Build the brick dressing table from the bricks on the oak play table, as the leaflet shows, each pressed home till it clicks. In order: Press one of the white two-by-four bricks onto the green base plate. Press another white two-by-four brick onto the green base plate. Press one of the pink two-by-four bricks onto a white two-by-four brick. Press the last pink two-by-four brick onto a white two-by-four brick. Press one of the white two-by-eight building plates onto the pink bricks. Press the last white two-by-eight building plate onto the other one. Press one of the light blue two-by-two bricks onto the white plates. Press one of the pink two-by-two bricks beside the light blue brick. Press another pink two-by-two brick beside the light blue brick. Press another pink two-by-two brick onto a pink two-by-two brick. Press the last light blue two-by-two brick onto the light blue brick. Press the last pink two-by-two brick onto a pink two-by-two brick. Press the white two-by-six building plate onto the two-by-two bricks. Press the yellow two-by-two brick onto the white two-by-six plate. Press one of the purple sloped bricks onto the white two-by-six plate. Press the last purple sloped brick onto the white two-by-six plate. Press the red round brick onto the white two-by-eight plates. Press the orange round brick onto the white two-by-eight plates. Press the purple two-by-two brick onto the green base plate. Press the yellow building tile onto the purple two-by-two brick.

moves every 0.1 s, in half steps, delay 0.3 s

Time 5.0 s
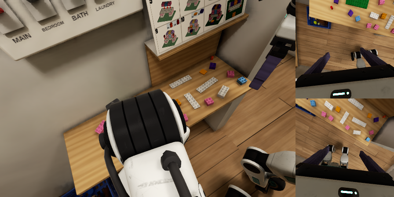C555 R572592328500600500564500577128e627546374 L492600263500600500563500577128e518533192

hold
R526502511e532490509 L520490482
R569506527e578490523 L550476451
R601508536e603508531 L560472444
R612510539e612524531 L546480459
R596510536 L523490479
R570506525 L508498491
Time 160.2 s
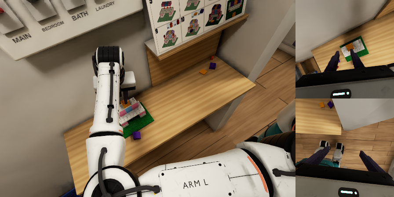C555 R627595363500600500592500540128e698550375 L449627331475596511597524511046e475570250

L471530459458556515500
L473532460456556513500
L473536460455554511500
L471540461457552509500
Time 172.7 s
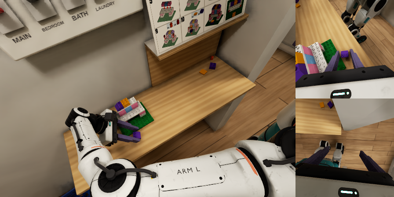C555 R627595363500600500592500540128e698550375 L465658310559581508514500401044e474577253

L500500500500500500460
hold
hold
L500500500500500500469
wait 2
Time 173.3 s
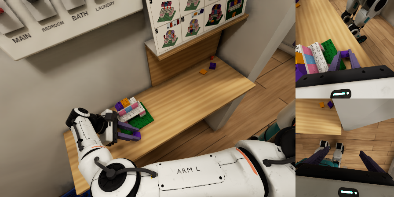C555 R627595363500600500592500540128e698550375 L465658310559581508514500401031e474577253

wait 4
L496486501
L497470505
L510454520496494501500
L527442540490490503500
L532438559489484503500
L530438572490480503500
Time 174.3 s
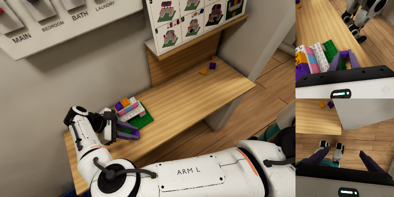C555 R627595363500600500592500540128e698550375 L465654311558581508515499401031e474576252

L517434576497476503500
L502432577501472502500e499478525
L481436577506470498500e499476532
L463444572511472497500
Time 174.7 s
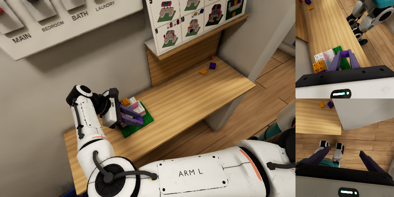C555 R627595363500600500592500540128e698550375 L471640324555583510528493404031e474573255

L462466553511478497500
L469488535510486499500
L482500518506494500500
hold
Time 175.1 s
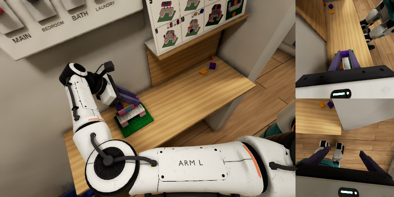C555 R627595363500600500592500540128e698550375 L466626340552582525547497412031e474569262

hold
L499500498
hold
hold
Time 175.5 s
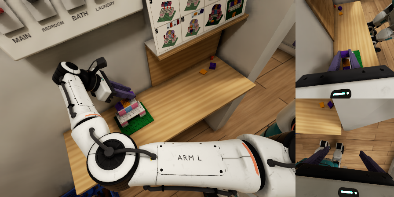C555 R627595363500600501592500540128e698550375 L463626344551581530551500414031e474570263

hold
L496514501500498500500
L494526500
L496528499
L498522499
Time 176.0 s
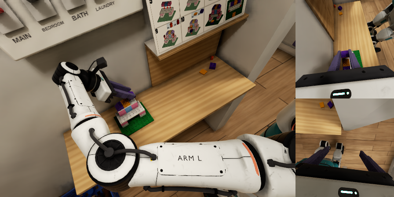C555 R627595363500600500592500540128e698550375 L463627344551581531552500414031e474570263

L498516499
L498510499
L498506499
L498504501
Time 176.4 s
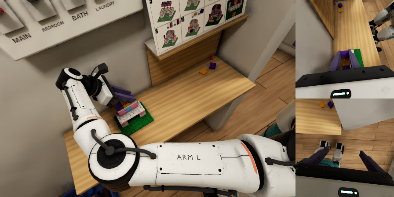C555 R627595363500600500592500540128e698550375 L462632343551581531552500415031e474572263

hold
hold
hold
hold
hold
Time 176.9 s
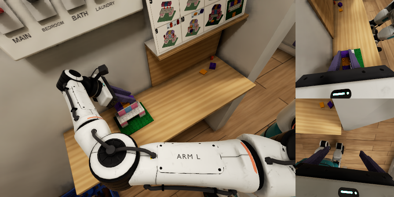C555 R627595363500600500592500540128e698550375 L462633343551581531552500414031e474572264

L500504500498500501500
L499504498
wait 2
L499510498
L499518498
L499526496498502501500
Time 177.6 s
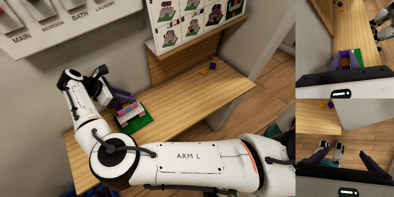C555 R627595363500600500592500540128e698550375 L462633343551581530552499415031e474572264

L499530498
L499530496
hold
hold
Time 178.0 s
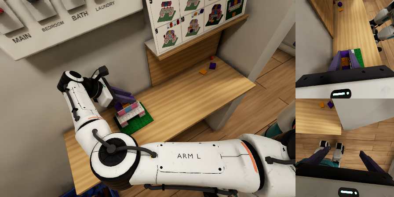C555 R628595363500600501592500540128e698550375 L462634343551580531552500414031e474573264

L499518498
L499510498497500503515
L501508498497500503512
hold
hold
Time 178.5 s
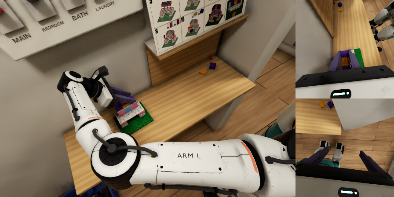C555 R627595363500600500592500539128e698550375 L462634343551580531552500414031e474573264

L501502502
hold
hold
L500500500
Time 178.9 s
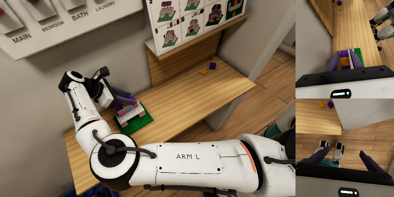C555 R627595363500600500592500540128e698550375 L462635343550581530552499414043e473573264

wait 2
L498486501
L497470497500498500487
L501464475498488501500
L502468445495474504500
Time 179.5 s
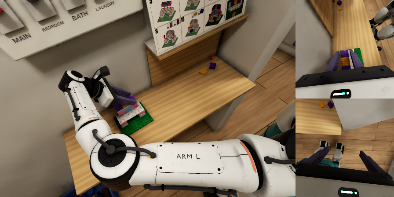C555 R627595363500600500592500540128e698550375 L462634343550581530552499414043e474572264

L495486422492464507500
L487508410485456507500
L477522411479454506500
L468530416477454507500
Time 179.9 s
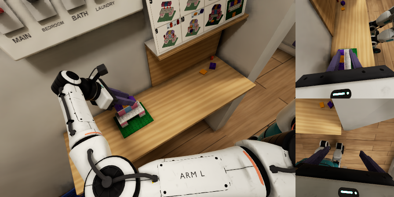C555 R627595363500600500592500540128e698550375 L461628332541584535566499425030e475572247

L459538418473456508500
L449544419469456509500
L440550424468458512500
L434554432469460514500
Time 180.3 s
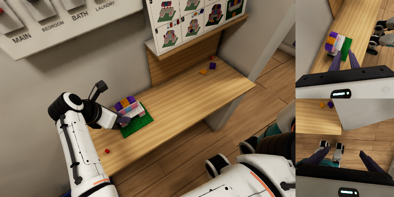C555 R627595363500600500592500540128e698550375 L455634313524592532588493454030e481576230

L433556443467462514500
L436554453467466514500
L451546469474476512500
L471534481484486509500
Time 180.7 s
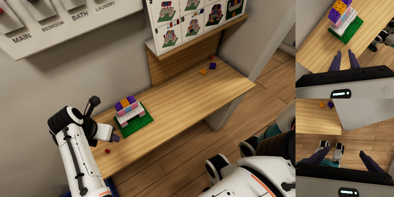C555 R627595363500600501592500540128e698550375 L441646298508599513599494486030e481576230

L487518491
L498504499499498502500
L500500500
hold
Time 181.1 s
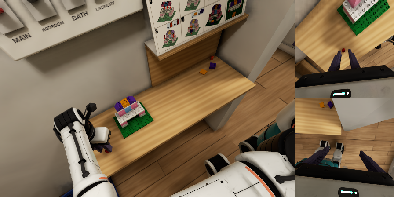C555 R627595363500600501592500540128e698550375 L433653293501600500600500499030e479575234

L500500500
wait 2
L498508501
L496520501
L495526504
L497526503
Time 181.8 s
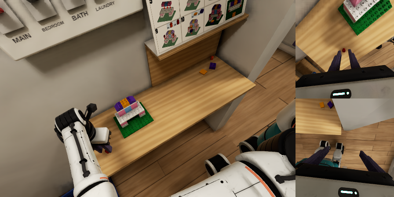C555 R627595363500600500592500540128e698550375 L433653293500600501600500499030e479575234

L498518501
L499510498
L500506500
hold
